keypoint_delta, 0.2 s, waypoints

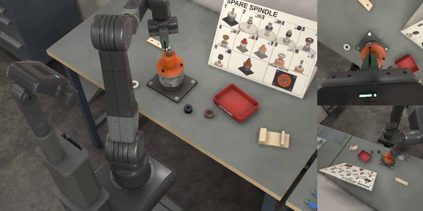R -74 1153 1216, 0 100 1, 100 -1 9, 4. Base. Camera 1349, -7 78 62, 100 9 0

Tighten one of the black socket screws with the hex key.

R501497501503499497494499498 B500500500
